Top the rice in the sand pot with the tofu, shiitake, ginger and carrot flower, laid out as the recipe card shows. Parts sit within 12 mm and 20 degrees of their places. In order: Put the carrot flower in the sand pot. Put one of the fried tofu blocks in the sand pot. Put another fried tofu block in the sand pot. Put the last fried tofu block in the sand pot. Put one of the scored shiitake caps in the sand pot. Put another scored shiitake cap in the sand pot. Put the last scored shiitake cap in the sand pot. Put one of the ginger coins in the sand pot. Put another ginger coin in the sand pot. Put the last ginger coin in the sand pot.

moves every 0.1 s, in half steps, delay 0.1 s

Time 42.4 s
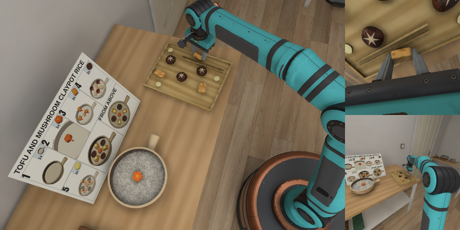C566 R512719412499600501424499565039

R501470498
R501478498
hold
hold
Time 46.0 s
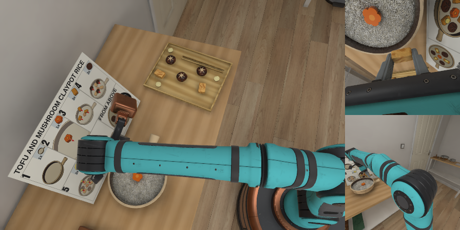C566 R451696303511594533407498537039

R466508431505494496500
R476520451
R485528469
R493532483
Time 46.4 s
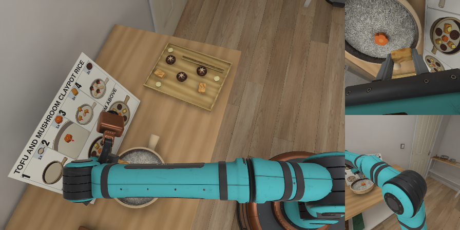C566 R445698292512593536406499534039

R498530492
R499522498
R500514500
hold
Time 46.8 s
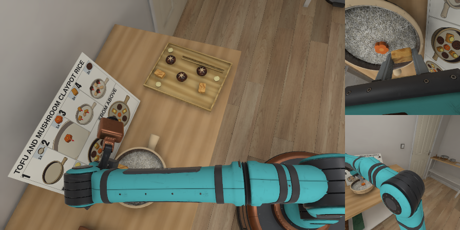C566 R444703291512593536406499534039

hold
R502498501
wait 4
R503498503
R504498505
hold
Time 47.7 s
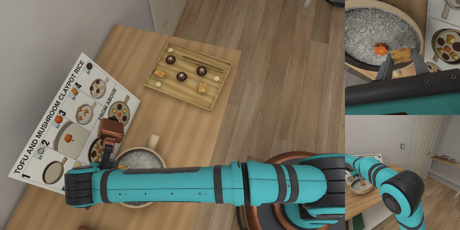C566 R444704291512593536406499534039

hold
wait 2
R502498501
R501504502
R500508500
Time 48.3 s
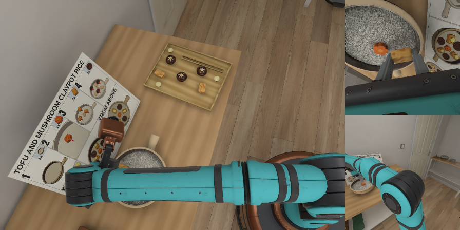C566 R444704291512593536406499534039

R498510501
R500510500
R500510500
R500512500
